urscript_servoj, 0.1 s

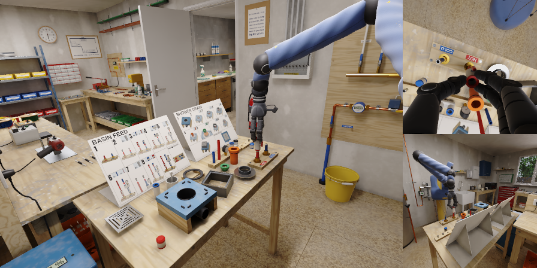R joints 34 132 -61 111 -59 28 30, 248 -858 152, 2 6 -100, 56 83 6, 13, tips 0 -17 175, 15 18 177, -15 19 177. Torso joints 637. Base. Camera 639 89 560, -10 -93 -35, -99 14 -7
servoj([0.5978, 2.3055, -1.0728, 1.9421, -1.0282, 0.4827, 0.5170])
rq_move(233)
set_thumb([0.000, -0.017, 0.175])
set_index([0.015, 0.018, 0.177])
set_middle([-0.015, 0.019, 0.177])
set_torso([0.637])
set_base([0.000, 0.000, 0.0000])

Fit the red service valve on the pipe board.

servoj([0.5973, 2.3010, -1.0771, 1.9396, -1.0251, 0.4792, 0.5148])
rq_move(255)
set_thumb([0.000, 0.008, 0.163])
set_index([0.015, -0.003, 0.167])
set_middle([-0.015, -0.004, 0.166])
set_base([0.000, 0.000, 0.0001])
